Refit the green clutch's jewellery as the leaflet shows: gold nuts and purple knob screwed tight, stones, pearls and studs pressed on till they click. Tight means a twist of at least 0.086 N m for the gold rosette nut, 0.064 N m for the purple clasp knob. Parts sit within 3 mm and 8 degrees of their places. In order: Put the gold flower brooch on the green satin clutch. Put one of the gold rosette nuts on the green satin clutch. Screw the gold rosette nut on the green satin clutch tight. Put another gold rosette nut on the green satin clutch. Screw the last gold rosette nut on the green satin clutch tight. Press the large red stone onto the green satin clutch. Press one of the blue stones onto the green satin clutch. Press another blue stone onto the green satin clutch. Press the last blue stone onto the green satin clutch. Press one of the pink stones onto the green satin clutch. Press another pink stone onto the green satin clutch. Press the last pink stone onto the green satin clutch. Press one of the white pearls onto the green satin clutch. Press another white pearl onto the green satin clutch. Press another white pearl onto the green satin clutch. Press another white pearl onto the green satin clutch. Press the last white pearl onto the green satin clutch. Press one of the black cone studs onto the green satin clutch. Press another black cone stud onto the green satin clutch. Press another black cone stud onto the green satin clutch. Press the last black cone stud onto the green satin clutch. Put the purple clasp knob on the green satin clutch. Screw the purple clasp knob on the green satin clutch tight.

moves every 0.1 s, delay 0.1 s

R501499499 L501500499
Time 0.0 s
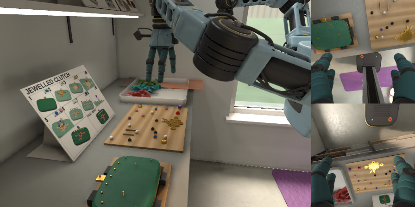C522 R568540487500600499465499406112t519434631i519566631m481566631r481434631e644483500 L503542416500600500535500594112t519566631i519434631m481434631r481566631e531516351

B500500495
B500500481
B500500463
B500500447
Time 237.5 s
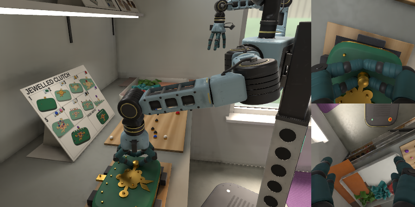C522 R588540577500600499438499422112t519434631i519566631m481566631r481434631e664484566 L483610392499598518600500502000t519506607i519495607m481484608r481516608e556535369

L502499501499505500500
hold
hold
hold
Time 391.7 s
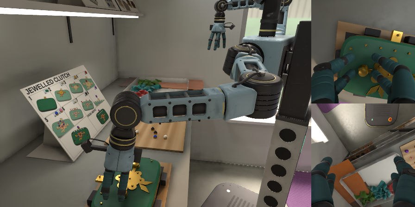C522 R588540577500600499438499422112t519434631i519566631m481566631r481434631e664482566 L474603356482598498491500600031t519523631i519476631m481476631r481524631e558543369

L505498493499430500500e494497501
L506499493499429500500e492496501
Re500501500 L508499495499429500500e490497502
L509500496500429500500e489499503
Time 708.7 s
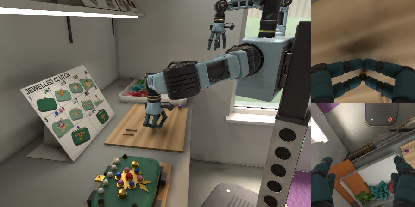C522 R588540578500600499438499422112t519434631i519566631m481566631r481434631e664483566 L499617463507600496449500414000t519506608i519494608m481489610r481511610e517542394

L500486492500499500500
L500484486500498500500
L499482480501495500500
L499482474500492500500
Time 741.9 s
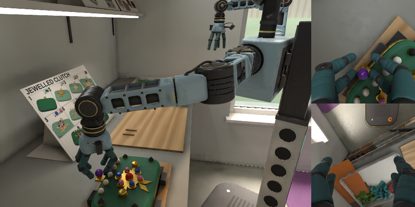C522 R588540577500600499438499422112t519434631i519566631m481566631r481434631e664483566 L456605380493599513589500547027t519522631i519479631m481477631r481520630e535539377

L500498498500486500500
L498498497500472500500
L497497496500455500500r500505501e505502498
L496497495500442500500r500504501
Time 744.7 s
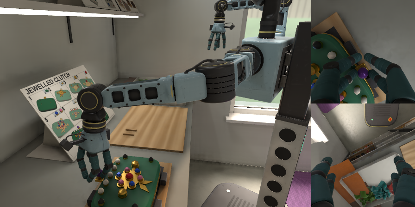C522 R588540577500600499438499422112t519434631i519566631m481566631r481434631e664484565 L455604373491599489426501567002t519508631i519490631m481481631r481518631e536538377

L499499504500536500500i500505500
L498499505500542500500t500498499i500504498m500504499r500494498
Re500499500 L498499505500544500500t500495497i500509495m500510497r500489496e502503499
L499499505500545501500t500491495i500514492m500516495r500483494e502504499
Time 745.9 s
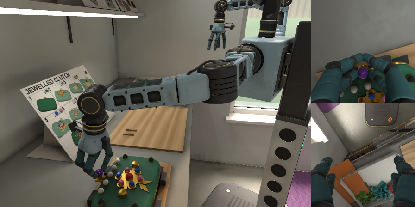C522 R588540577500600499438499422112t519434631i519566631m481566631r481434631e664483566 L454604378488599507554501584000t519505630i519494630m481484630r481516631e537538377

L506498504500544500500
L506498504500538500500
L505499503500530500500
L504499502500518500500
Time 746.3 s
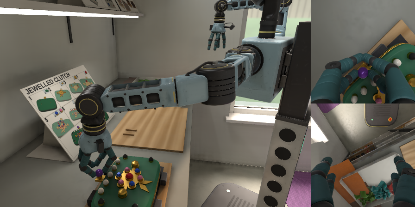C522 R588540577500600499438499422112t519434631i519566631m481566631r481434631e664484565 L456604380492599512586501551000t519505630i519494630m481483630r481516631e536539377

L502499501500509500500
hold
hold
hold
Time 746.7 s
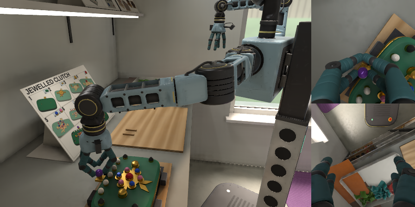C522 R588540577500600499438499422112t519434631i519566631m481566631r481434631e664484565 L456604380494599513592501540000t519505630i519494630m481483630r481516631e535539377

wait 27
Lt500493496i500512494m500514495r500486494
Lt500501499i500503498m500507498r500492497
Lt500512501i500490501m500499500r500501500
Lt500516501i500484501m500495501r500506500
Lm500495500r500506500
Lm500495500r500505500
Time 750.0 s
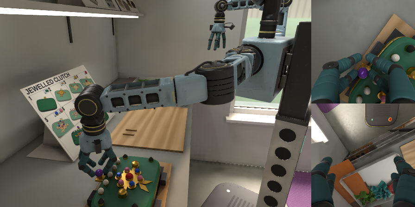C522 R588540577500600499438499422112t519434631i519566631m481566631r481434631e664483565 L456604380494599513592501540011t519515631i519487631m481481631r481518631e535539377

Lm500498500r500502500
hold
L501498500500496500500
L500498499500486500500
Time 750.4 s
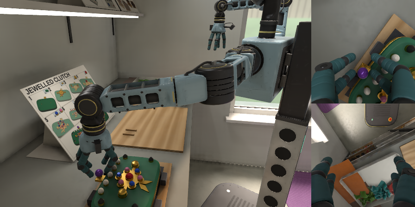C522 R588540577500600499438499422112t519434631i519566631m481566631r481434631e664484565 L456604380494599513592501540027t519522631i519478631m481477631r481522631e535539377

L499498498500471500500
L497498496500453500500
L497498495500440500500
Re500499500 L496498493500432501500e505500497
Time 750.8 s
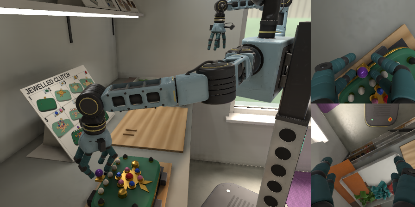C522 R588540577500600499438499422112t519434631i519566631m481566631r481434631e664484565 L455604379490599510572500569027t519522631i519478631m481477631r481522631e536539377

L497499492500429501500e504501498
L499499491500428501500e502501499
L501499491500428500500e500499500
L503499490500428500500e498499501
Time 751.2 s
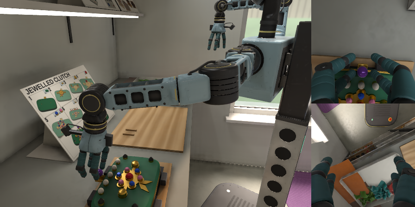C522 R588540577500600499438499422112t519434631i519566631m481566631r481434631e664483565 L454604376486599500502501600027t519522631i519478631m481478631r481522631e537539376

L504499491500432500500
L504500493499442501500
L504499495499457500500
L503499497499474500500
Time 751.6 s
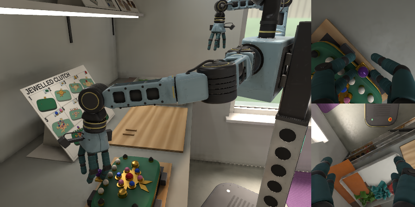C522 R588540577500600499438499422112t519434631i519566631m481566631r481434631e664483565 L455604373490599490435500576027t519522631i519478631m481478631r481522631e536538377

hold
hold
hold
hold
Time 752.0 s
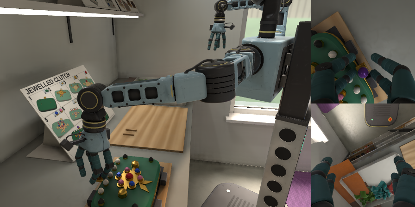C522 R588540577500600499438499422112t519434631i519566631m481566631r481434631e664483565 L455604373492599488424501565027t519522631i519478631m481477631r481522631e535538377

Lt500497500i500503500m500503500r500497500
L501500500t500496500i500505500m500504500r500495500
Lt500496500m500504500
Lt500496500i500505500m500504500r500495500
Lt500496500i500505500m500504500r500495500
Lt500496500i500505500m500504500r500501500
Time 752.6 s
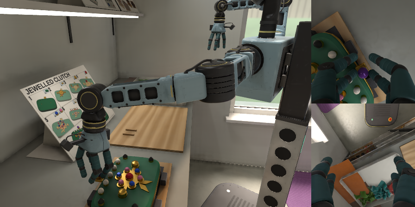C522 R588540577500600499438499422112t519434631i519566631m481566631r481434631e664483565 L455604373492599488424501565018t519517631i519483631m481481631r481518631e535538377

Lt500496500i500505500m500499500r500501500
L501499500500501500500t500496500i500505500
L500499501500507500500t500496500i500505500
L499499502500515500500t500496500i500505500
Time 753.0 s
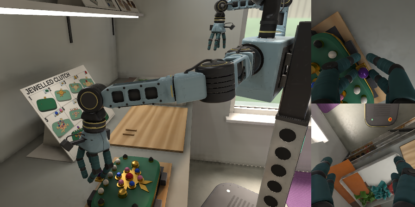C522 R588540577500600499438499422112t519434631i519566631m481566631r481434631e664483565 L455604373492599488424501565007t519512631i519489631m481482631r481519631e535538377

L499499504500527501500t500496500i500505500
L498499505500536501500t500496500i500504500
L498498505500542501500t500496500i500503500
L499498506500544500500t500498499i500504498m500505499r500494498e502502498
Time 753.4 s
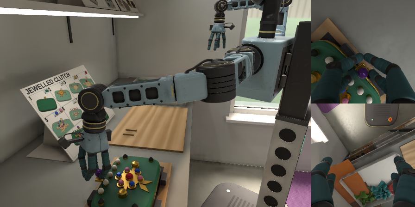C522 R588540577500600499438499422112t519434631i519566631m481566631r481434631e664483565 L454604374489599491442501581000t519508631i519494631m481481631r481519631e536538377

Re500501500 L499498506500544500500t500494497i500510495m500511497r500488496e502504499
L500499507501545500500t500491495i500516492m500516494r500483494
L501499506501545500500t500490495i500517491m500517493r500483493
L502499506500545500500i500516492r500484494
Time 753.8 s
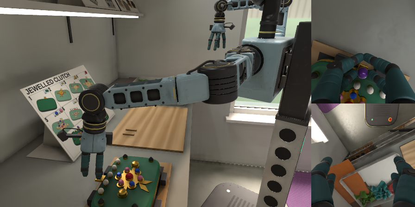C522 R588540577500600499438499422112t519434631i519566631m481566631r481434631e664484565 L453604376486599497487501599000t519506630i519495631m481482631r481516631e537538376

L503499506500545500500m500517494
L503499505500545500500
L504499505500545500500
L505499505500545500500
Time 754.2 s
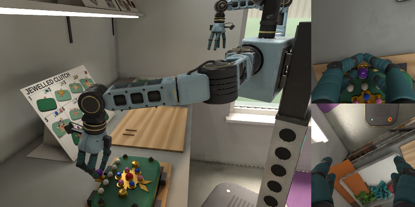C522 R588540577500600499438499422112t519434631i519566631m481566631r481434631e664484565 L454604378487599504537501593000t519506630i519495631m481483631r481516631e537538377

L505500504500545500500
L506500503501544500500
L506500503501538500500
Re500499500 L505500502500530500500e498504501
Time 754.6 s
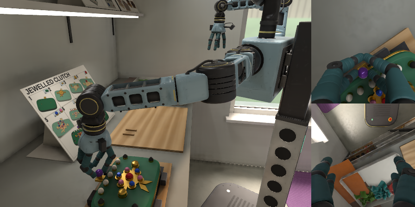C522 R588540578500600499438499422112t519434631i519566631m481566631r481434631e664484565 L455604379491599511577501563000t519506630i519495631m481484631r481516631e536538377

L504500502500519500500
hold
hold
hold
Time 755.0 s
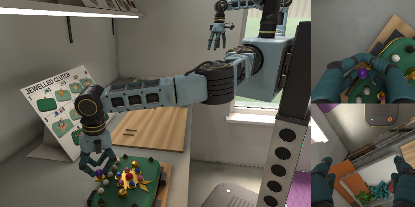C522 R588540577500600499438499422112t519434631i519566631m481566631r481434631e664483565 L456604380494599513592501540000t519506630i519495631m481483631r481516631e535539377

L501500500
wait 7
Lt500492496i500513493m500515494r500485494
Lt500501499i500502497m500508497r500492497
Lt500511501i500489500m500499500r500502500
Lt500515501i500483501m500495500r500506500
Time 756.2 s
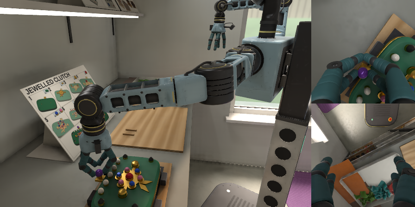C522 R588540577500600499438499422112t519434631i519566631m481566631r481434631e664483565 L456604380494599513592500539000t519507630i519495630m481483631r481516631e535539378

Lm500495500r500506500
Lm500495500r500505500
Lm500498500r500503500
hold
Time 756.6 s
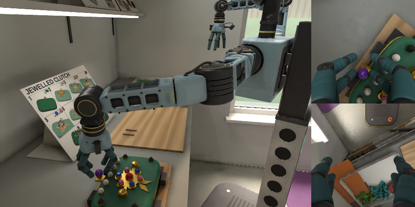C522 R588540577500600499438499422112t519434631i519566631m481566631r481434631e664483565 L456605380494599513592500540025t519521631i519480631m481478631r481521631e535539378

L501498500500495501500
L499498499500484501500r500499500
L497498498500469500500r500499500
L496498496500451500500
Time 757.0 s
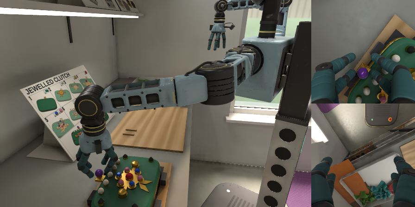C522 R588540577500600499438499422112t519434631i519566631m481566631r481434631e664483565 L456604380493599513590501545027t519522631i519478631m481477631r481523631e535539377

L496498494500439500500
L496498492500431500500
Re500499500 L498499491500429500500e503500498
L499499491500428501500e501501499
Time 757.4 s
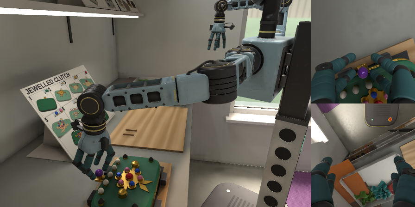C522 R588540577500600499438499422112t519434631i519566631m481566631r481434631e664483565 L454604378488599506549500587027t519522631i519478631m481477631r481522631e537538377

L501499491499428501500e500501500
L503499491499428500500e498500501
L504499492500433500500
L505498494500443500500
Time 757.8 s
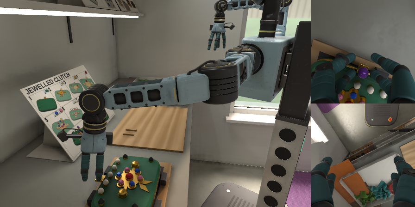C522 R588540577500600499438499422112t519434631i519566631m481566631r481434631e664483566 L454604375487599495470501596027t519522631i519478631m481477631r481522631e537538376

L504498496500459501500
L503498498499476501500
L502499499
hold
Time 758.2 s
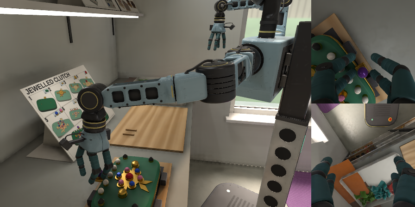C522 R588540577500600499438499422112t519434631i519566631m481566631r481434631e664483565 L455604373491599489426500567027t519522631i519478631m481477631r481522631e536538377

hold
hold
L502500500t500495500i500506500m500505500r500496501
hold
Lt500495500i500506500m500505500r500495500
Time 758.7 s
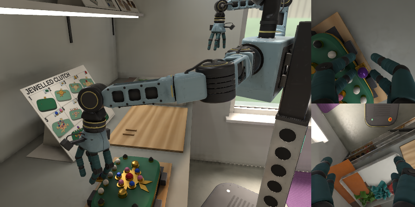C522 R588540577500600499438499422112t519434631i519566631m481566631r481434631e664483565 L455604373491599488424501565026t519521631i519479631m481478631r481521631e536538377

Lt500495500i500506500m500505500r500494500
Lt500495500i500506500m500505500r500499500
Lt500495500i500506500m500500499
Lt500495500i500506500m500500499r500499499
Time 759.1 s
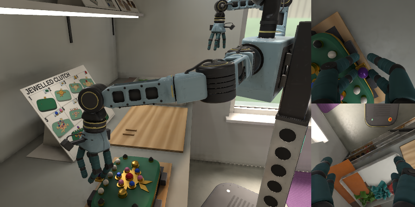C522 R588540577500600499438499422112t519434631i519566631m481566631r481434631e664483565 L455604373491599488424501565011t519514631i519487632m481482632r481518632e536538377

L501499500500501500500t500495500i500506500
L501499501500507500500t500495500i500506500
L500499502500515500500t500495500m500500501
L499499503500526500500t500498499i500504498m500505499r500494499
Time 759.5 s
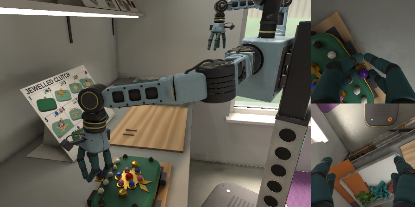C522 R588540577500600499438499422112t519434631i519566631m481566631r481434631e664483565 L455604373491599488425501566000t519508631i519493632m481481631r481518631e536538377

L499499504500535500500t500495496i500510494m500510496r500488496
L499499505500541500500t500492494i500515491m500516493r500483493
L499499506500544500500t500491495i500515491m500516493r500483493
Re500500501 L499499507500545500500i500514492e502503499
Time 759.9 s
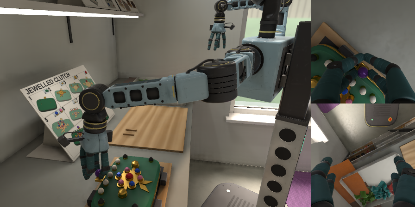C522 R588540577500600499438499422112t519434631i519566631m481566631r481434631e664483565 L454604374488599492451501587000t519507630i519496630m481483631r481516631e537538377

L500498507500545500500e501504499
L501498507501545500500
L502499506501545500500m500516494
L503499506500545500500
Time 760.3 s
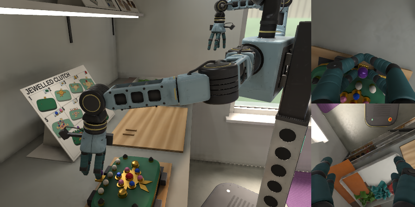C522 R588540577500600499438499422112t519434631i519566631m481566631r481434631e664483566 L454604376486599499500501600000t519507630i519496630m481483631r481516631e537538376

L504499506500545500500
L504499506500545500500
L505499506500545500500
L505499505500545500500
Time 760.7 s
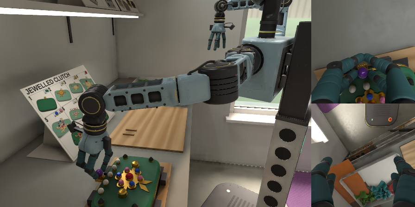C522 R588540577500600499438499422112t519434631i519566631m481566631r481434631e664484566 L454604378487599506548501588000t519507630i519496630m481483631r481516631e537538376

L506499505500544500500
L505499503500538500500
Re499499500 L504499503500530500500e497504502
L503499502501519500500
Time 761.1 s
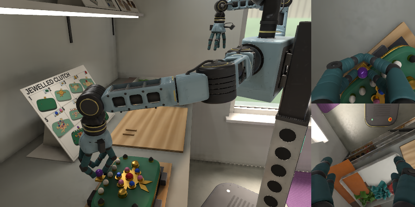C522 R588540577500600499438499422112t519434631i519566631m481566631r481434631e664484566 L456604380492599511584501554000t519507630i519496630m481482631r481516631e536538377

hold
hold
hold
hold
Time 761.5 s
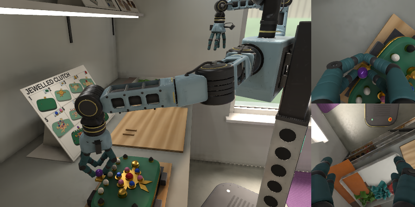C522 R588540577500600499438499422112t519434631i519566631m481566631r481434631e664483566 L456604380494599513592500540000t519507630i519496630m481483631r481516631e535539377

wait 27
Lt500494498i500510495m500514495r500487495
Lt500503500i500498499m500506498r500495498
Lt500512501i500486501m500498500r500504500
Lt500514501i500483501m500496500r500506500
Lm500495500r500506500
hold
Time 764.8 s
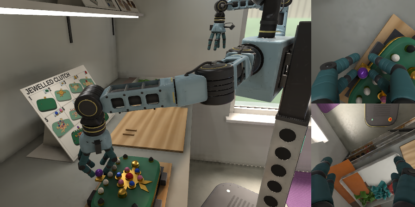C522 R588540577500600499438499422112t519434631i519566631m481566631r481434631e664483566 L456604380494599513592500540019t519519631i519483631m481480631r481520631e535539377

Lt500502500m500499500r500502500
hold
L500498499500493500500
L499498498500482500500r500499500
L497498497499465500500
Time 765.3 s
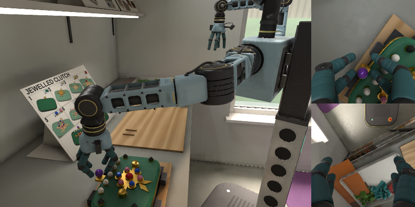C522 R588540577500600499438499422112t519434631i519566631m481566631r481434631e664483566 L456604380494599513591500541027t519522631i519478631m481478631r481523631e535539377

L496499495499449500500
L496499493499437500500
L497499492500430501500
L498499491500428501500e503499498
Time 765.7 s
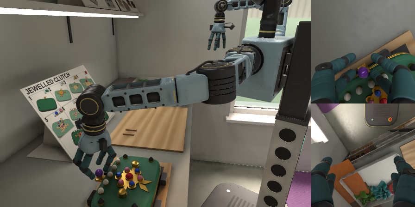C522 R588540577500600499438499422112t519434631i519566631m481566631r481434631e664483566 L454604379489599508562500579027t519522631i519478631m481478631r481522631e536538377

L499499490500428501500e501500499
L501499491500428501500e499501501
L503498491500428500500e497500502
L504499493500435500500e496500503
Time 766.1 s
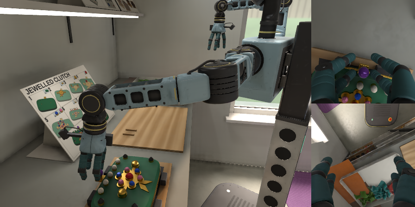C522 R588540577500600499438499422112t519434631i519566631m481566631r481434631e664484566 L454604375486599497486501599027t519522631i519478631m481478631r481522631e537538376

L504498494500446500500
L504499496499462500500
hold
hold
